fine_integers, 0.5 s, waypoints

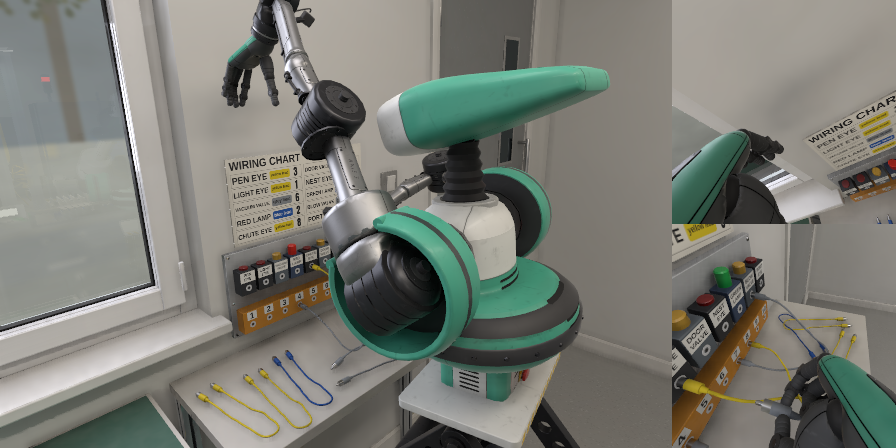R 445 -218 209, 55 4 -84, -19 -97 -16, 2, tips 17 34 106, 19 57 109, 7 45 63, -10 43 56, -22 42 51. L 515 -20 690, 3 0 -100, -100 0 -3, 96, tips 15 12 123, 21 -106 124, 4 -106 125, -13 -107 122, -28 -104 102. Base. Camera -227 649 666, 60 -75 -27, -79 -61 -5
44517,-21812,20860,-28923,3473,-8550,218,1708,3396,10625,1895,5695,10865,652,4534,6263,-1027,4327,5595,-2169,4206,5076,51473,-1984,69010,-22030,22096,-378,9600,1504,1197,12309,2111,-10564,12424,395,-10618,12530,-1256,-10691,12154,-2815,-10438,10222,0,0,0

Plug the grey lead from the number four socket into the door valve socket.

47431,-24493,22062,-28905,3409,-8580,0,1847,4196,10303,2028,4880,10425,650,4536,6254,-1061,4270,5657,-2124,4206,5074,51472,-1987,69013,-22029,22092,-379,9600,1503,1197,12309,2112,-10564,12424,395,-10618,12530,-1257,-10691,12154,-2816,-10438,10222,-12,-15,2
